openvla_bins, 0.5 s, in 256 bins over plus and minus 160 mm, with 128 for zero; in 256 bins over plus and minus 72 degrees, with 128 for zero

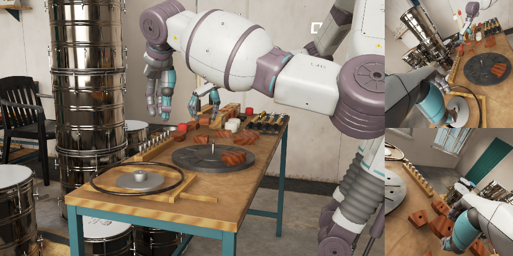R 52 -51 1585, -1 97 23, -100 0 -4, 46, tips 22 24 153, 30 90 154, 6 91 154. L -81 -43 987, 0 97 22, 33 21 -92, 50, tips 21 -23 153, 29 -93 154, 6 -93 154. Camera 390, 1 -98 -22

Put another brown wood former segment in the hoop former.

121 132 99 128 94 120 68 128 128 128 128 128 128 128 128 128 128 128 128 128 128 128 107 128 128 128 128 128 128 128 128 128
